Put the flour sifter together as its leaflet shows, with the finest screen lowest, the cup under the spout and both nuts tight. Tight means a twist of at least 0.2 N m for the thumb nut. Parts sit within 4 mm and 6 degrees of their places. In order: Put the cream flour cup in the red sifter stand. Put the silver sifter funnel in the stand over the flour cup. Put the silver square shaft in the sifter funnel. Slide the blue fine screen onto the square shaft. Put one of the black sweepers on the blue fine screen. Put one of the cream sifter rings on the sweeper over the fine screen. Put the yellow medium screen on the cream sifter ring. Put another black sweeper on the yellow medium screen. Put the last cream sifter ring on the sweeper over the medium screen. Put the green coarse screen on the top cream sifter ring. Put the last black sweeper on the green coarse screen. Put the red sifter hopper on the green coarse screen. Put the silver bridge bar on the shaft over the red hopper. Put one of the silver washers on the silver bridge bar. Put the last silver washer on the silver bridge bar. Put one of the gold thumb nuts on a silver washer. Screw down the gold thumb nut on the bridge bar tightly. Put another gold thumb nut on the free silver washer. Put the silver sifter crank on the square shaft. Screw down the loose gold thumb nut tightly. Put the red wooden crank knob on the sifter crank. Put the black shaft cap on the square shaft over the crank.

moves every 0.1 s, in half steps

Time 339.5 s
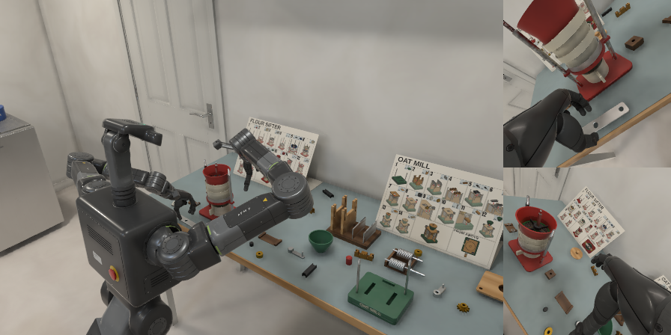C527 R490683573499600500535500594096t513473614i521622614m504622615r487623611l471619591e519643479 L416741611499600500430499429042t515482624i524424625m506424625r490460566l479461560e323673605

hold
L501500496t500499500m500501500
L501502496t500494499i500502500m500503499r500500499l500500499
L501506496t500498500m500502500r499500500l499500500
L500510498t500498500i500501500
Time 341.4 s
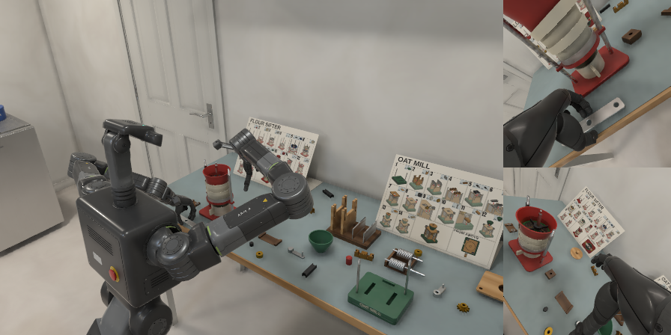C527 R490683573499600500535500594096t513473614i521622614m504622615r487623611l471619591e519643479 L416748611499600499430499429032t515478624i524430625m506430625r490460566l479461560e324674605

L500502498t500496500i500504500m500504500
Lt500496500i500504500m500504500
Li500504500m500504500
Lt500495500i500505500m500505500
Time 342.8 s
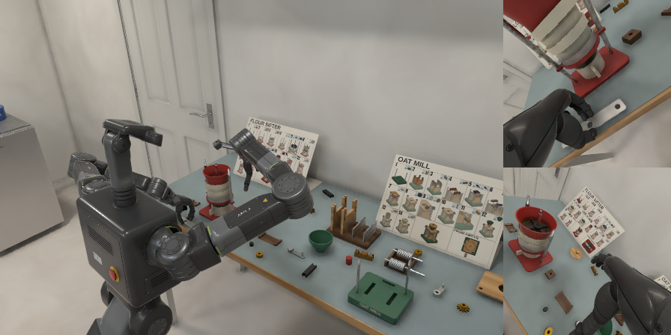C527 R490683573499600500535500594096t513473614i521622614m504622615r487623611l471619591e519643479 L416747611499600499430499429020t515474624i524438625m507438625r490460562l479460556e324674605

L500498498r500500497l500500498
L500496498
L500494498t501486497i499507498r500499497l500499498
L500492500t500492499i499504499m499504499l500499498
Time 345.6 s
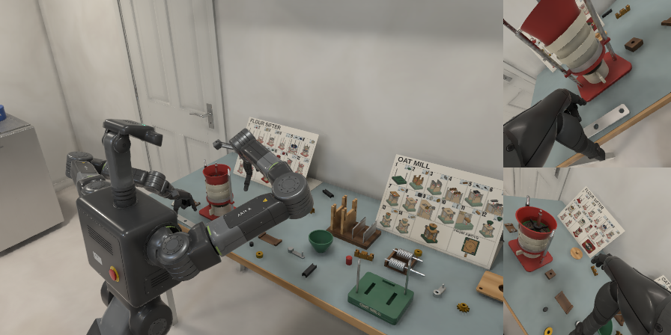C527 R490683573499600500535500594096t513473614i521622614m504622615r487623611l471619591e519643479 L416740611499600499430499429066t515510624i516400625m506458577r491460566l479461559e322672604

hold
hold
hold
Lt500494501i500501500
Lt500487501i500506500
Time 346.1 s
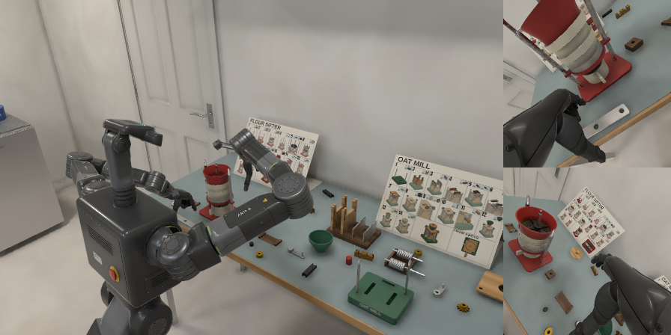C527 R490683573499600500535500594096t513473614i521622614m504622615r487623611l471619591e519643479 L416740611499600499430499429065t515509623i515401626m506457575r491460566l479461560e322672604

Lt500485500i500510500
Lt500486494
Lt500487487i500509492
Lt501488484i500511484
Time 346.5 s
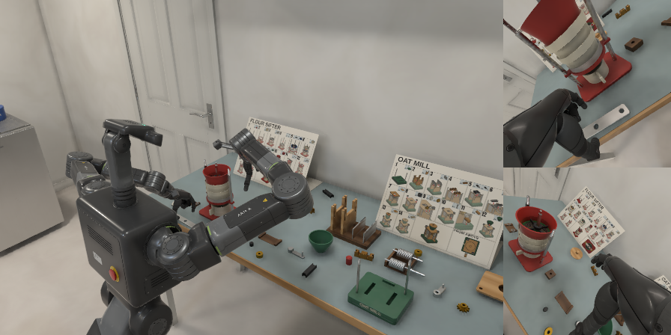C527 R490683573499600500535500594096t513473614i521622614m504622615r487623611l471619591e519643479 L416740611499600499430499429039t515490616i515414622m506457575r491460566l479461560e322672604

Lt501490488i501511483
Li501509489
Li501503496
Lt500496499i500503499
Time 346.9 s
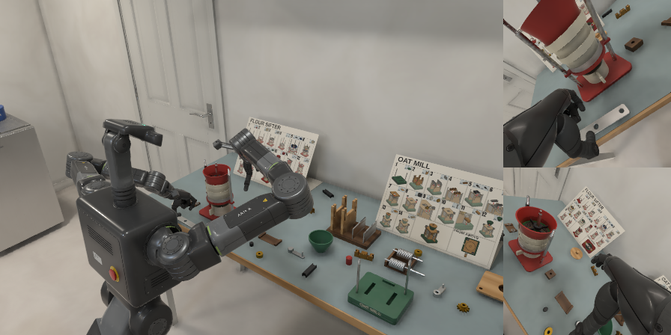C527 R490683573499600500535500594096t513473614i521622614m504622615r487623611l471619591e519643479 L416740611499600499430499429026t516482607i516425608m506457575r491460566l479461560e322672604

Lt500498499
Lt500496499i500504499m500500498r500500498l500500498
Lt500499500i500502500m500499500r499500500l499500500
Lt500499500i500503499m500500499l500500499
Lt500502501i500500501m500500501r500500501l500500501
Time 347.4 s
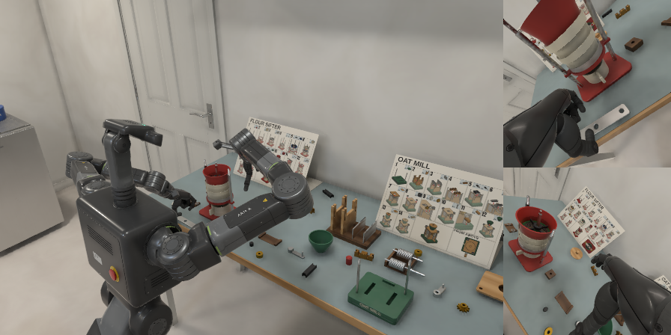C527 R490683573499600500535500594096t513473614i521622614m504622615r487623611l471619591e519643479 L416740611499600499430499429022t516479606i517428607m506457574r490460566l479461559e322672604

Lt500501500i500501500
Lt501500500i500499500
Lt500499500
Li500499500
hold
L500498498
L500500498
L500504500
L500510500
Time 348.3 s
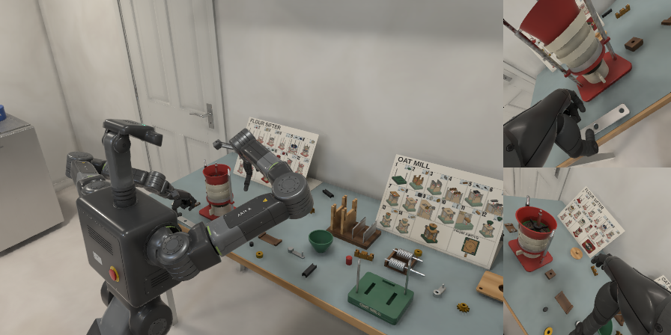C527 R490683573499600500535500594096t513473614i521622614m504622615r487623611l471619591e519643479 L416741611499600499430499429021t516478606i517427607m506457574r490460566l479461560e322673604

L498514500
L498516500
L498518500
L500518500
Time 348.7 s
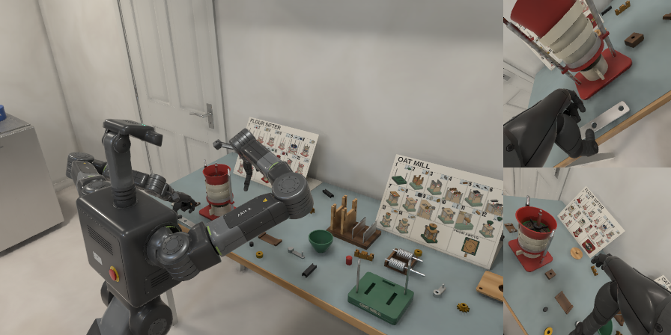C527 R490683573499600500535500594096t513473614i521622614m504622615r487623611l471619591e519643479 L415745611499600499430499429021t516478606i517427607m506457574r490460566l479461560e323673605

L500520498
L500518498
L500518498
L500518498
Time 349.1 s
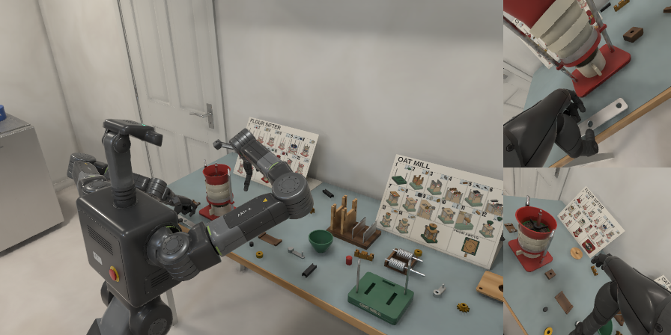C527 R490683573499600500535500594096t513473614i521622614m504622615r487623611l471619591e519643479 L415749612499600499430499429021t516478606i517427607m506457574r490460566l479461560e324675605

L501516496
L500512498
L498510498
L500506498
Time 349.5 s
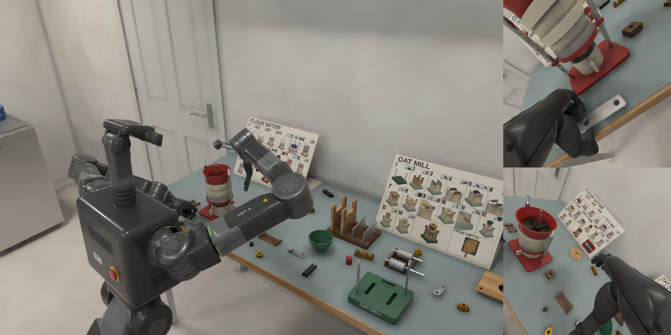C527 R490683573499600500535500594096t513473614i521622614m504622615r487623611l471619591e519643479 L415752612499600499430499429021t516478606i517427607m506457574r490460566l479461560e325675606

L501504496
Li500500501
Lt501500500
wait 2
Lt501496500i500504501
hold
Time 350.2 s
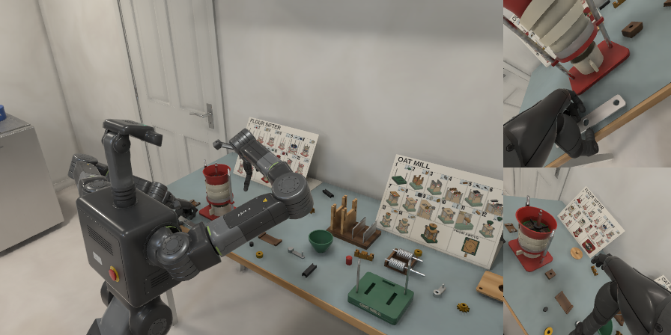C527 R490683573499600500535500594096t513473614i521622614m504622615r487623611l471619591e519643479 L415752612500600500430499429021t517478606i517428607m506457574r490460566l479461560e325676606

Li500504501
Lt500502501i501504501
Li501504501
Li501504501
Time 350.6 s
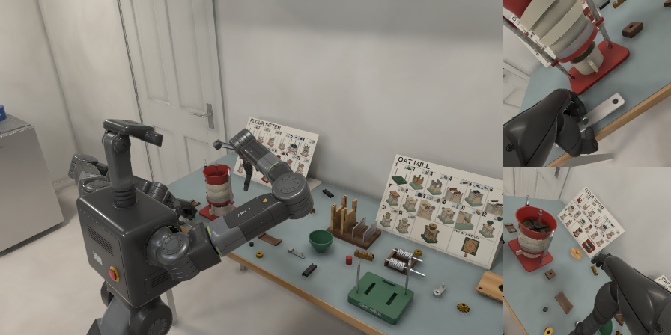C527 R490683573499600500535500594096t513473614i521622614m504622615r487623611l471619591e519643479 L416752612500600500430499429016t517476606i518434607m506457574r490460566l479461560e325676606

Li500504501
Li500504501
Li500504500
Li500504500
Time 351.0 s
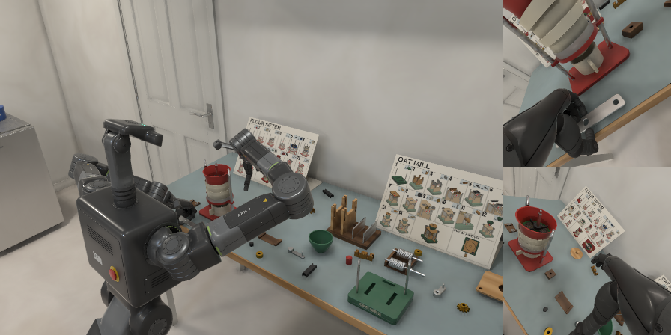C527 R491683573499600500535500594096t513473614i521622614m504622615r487623611l471619591e519643479 L416752612500600500430499429015t517477606i518438607m506457574r490460566l479461560e325676606

Lt500497499i500502499
Lt501493498i501505497m500500497r500500497l500500498
Lt501489497i502508496l501500497
Li502509496m500500497
Lt500491497i502512495m500500497r500500497l501499497
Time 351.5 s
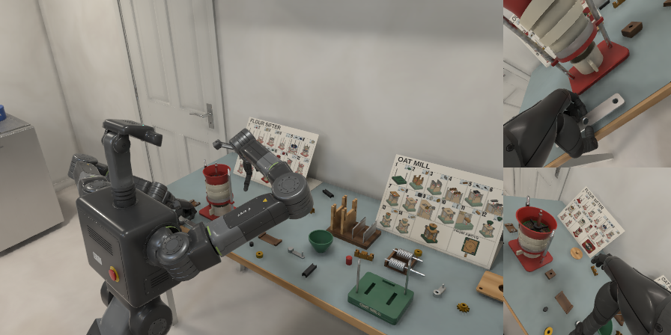C527 R490683573499600500535500594096t513473614i521622614m504622615r487623611l471619591e519643479 L415752612500600500430499429011t518473606i519437607m506457571r490460563l479461557e325676606

Lm500500497
Li501512495m500500497r500500497l500500498
Lm500500497r500500497l500500498
hold
